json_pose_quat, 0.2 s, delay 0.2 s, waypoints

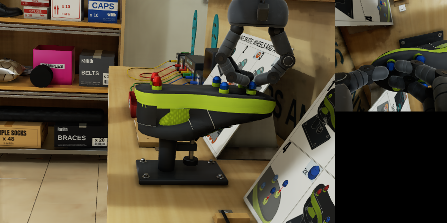R 754 -162 204, 3 1 -100, -96 27 -3, 4, tips 0 -16 160, 15 15 161, -15 6 158. Base. Camera 473 -968 359, 14 96 -26, 99 -13 7
{"arm": {"position": [0.754, -0.162, 0.204], "rotation": [0.017, -0.604, 0.797, -0.005], "gripper": 0.004, "thumb": [0.000, -0.016, 0.160], "index": [0.015, 0.015, 0.161], "middle": [-0.015, 0.006, 0.158]}, "base": [0.000, 0.000, 0.000]}

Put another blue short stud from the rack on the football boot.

{"arm": {"position": [0.754, -0.163, 0.203], "rotation": [0.016, -0.532, 0.847, -0.006], "gripper": 0.000, "thumb": [0.000, -0.009, 0.156], "index": [0.015, 0.009, 0.158], "middle": [-0.015, 0.005, 0.158]}, "base": [0.000, 0.000, 0.001]}
